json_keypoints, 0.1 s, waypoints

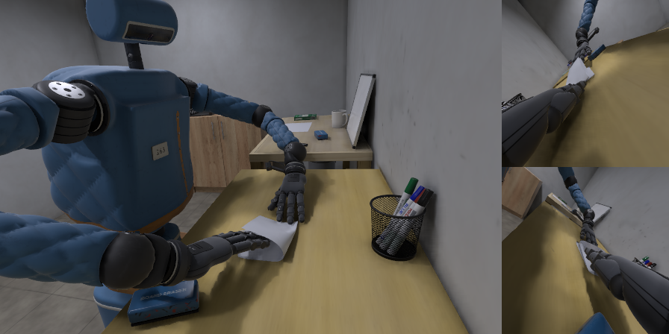R 424 -302 737, 15 26 -95, 47 83 30, 27, tips 59 103 74, 33 142 97, 6 152 103, -22 145 96. L 513 -14 708, 2 -31 -95, -6 95 -31, 30, tips 59 -103 74, 33 -143 96, 6 -155 99, -22 -145 96. Camera 615 -683 1100, -27 91 -32, 96 26 -9
{"right": {"points": [406.4, -332.9, 851.0, 413.4, -321.7, 729.5, 435.4, -282.3, 743.6], "thumb": [58.6, 103.2, 73.8], "index": [33.3, 142.3, 96.8], "middle": [5.6, 151.7, 102.5], "ring": [-21.9, 144.6, 96.5]}, "left": {"points": [510.8, 23.0, 821.9, 511.3, 9.8, 700.1, 514.3, -37.3, 715.3], "thumb": [58.5, -103.0, 74.2], "index": [33.4, -143.1, 95.9], "middle": [5.6, -154.9, 99.2], "ring": [-22.0, -145.1, 96.4]}}

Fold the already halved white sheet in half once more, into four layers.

{"right": {"points": [416.6, -330.3, 881.2, 422.9, -319.2, 759.6, 445.0, -279.9, 773.4], "thumb": [58.3, 103.7, 74.0], "index": [32.3, 142.3, 96.9], "middle": [5.6, 152.2, 101.9], "ring": [-21.9, 145.5, 95.3]}, "left": {"points": [511.0, 21.4, 820.9, 511.3, 9.0, 699.2, 514.2, -36.5, 713.2], "thumb": [57.7, -103.1, 74.2], "index": [33.3, -141.9, 96.6], "middle": [5.6, -152.6, 102.1], "ring": [-21.8, -144.9, 97.2]}}
